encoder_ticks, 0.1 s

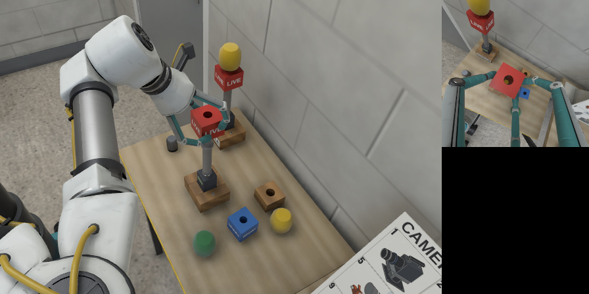R joints 78 61 -88 142 48 -83 170, 531 -180 291, 52 4 -85, 6 -100 -1, 49, tips 0 -54 200, 17 10 199, -17 10 199. Torso joints 414. Camera 305 -649 864, 30 56 -77, 90 -43 3
2935,2742,1048,3662,2595,1108,3979,49,0,-54,200,17,10,199,-17,10,199,414

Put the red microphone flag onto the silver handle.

2925,2742,1044,3660,2582,1113,3980,35,0,-41,200,15,1,197,-16,3,198,414
